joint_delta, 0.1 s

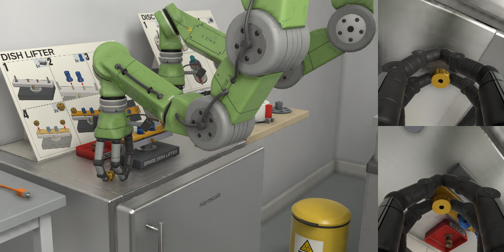R joints -10 -6 51 70 117 152 -3, 494 -126 93, 0 0 -100, -63 77 0, 0, tips 18 -3 146, 18 7 146, -18 18 146, -18 -17 146. L joints -11 5 16 89 125 142 60, 480 120 18, 0 -1 -100, -25 97 -1, 0, tips 18 4 145, 18 -6 146, -18 -17 146, -18 17 146. Torso joints 776. Base. Camera -214 927 422, 51 -82 -27, -85 -53 1

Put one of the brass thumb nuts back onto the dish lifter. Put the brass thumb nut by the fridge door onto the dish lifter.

R492507481516486516649500t500516491i500476486m500475489r500525489 L500503496502499502499500t500485492i500523487m500525489r500475489 B500500500
